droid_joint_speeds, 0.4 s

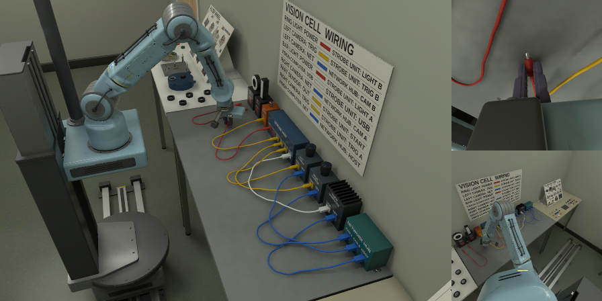R joints 18 44 20 118 11 13 -79, 537 27 23, 17 27 -95, 84 -54 0, 10. Torso joints 512. Base. Camera 165 -1224 863, 22 76 -61, 96 -29 -1

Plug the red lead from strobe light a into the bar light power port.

[-0.16, -0.06, -0.13, -0.06, 0.13, 0.02, 0.24, 1.00, 0.000, 0.000, 0.000, 0.000]
